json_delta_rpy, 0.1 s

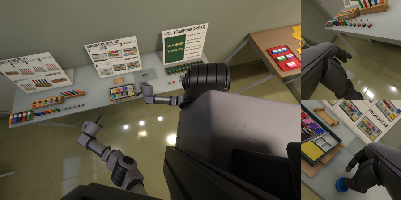R 315 -413 38, 0 1 -100, 55 -84 -1, 5, tips 15 32 124, 22 62 125, 5 43 75, -11 40 66, -27 38 60. L 622 -24 60, 0 0 -100, -100 0 0, 96, tips 15 12 123, 26 -105 124, 5 -106 125, -16 -106 122, -40 -102 103. Base. Camera 170 -51 888, 6 -31 -95, -98 -19 0

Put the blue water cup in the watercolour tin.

{"right": {"position": {"x": -0.5, "y": -0.2, "z": -4.6}, "rotation": {"roll": -0.5, "pitch": -0.1, "yaw": 0.0}}}
